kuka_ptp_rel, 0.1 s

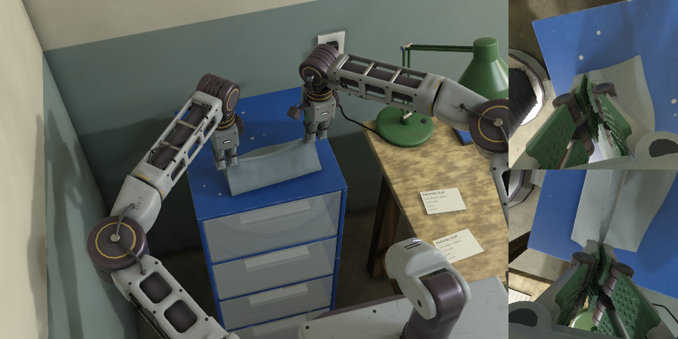R joints 115 11 -118 63 -60 80 -52, 690 -36 328, 5 1 -100, 99 11 5, 2. L joints 103 37 -95 79 97 -93 138, 665 197 328, 4 1 -100, 99 10 4, 2. Torso joints 252. Camera -300 291 1466, 62 -10 -77, -23 -97 -5

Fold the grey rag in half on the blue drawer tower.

R: PTP_REL {A1 -1.51, A2 -1.11, A3 -0.19, A4 -2.53, A5 -0.42, A6 -0.84, A7 -1.11}
R: GRIP(0.0)
L: PTP_REL {A1 -1.02, A2 -0.76, A3 -0.23, A4 -1.73, A5 -0.91, A6 1.46, A7 -0.96}
L: GRIP(0.0)
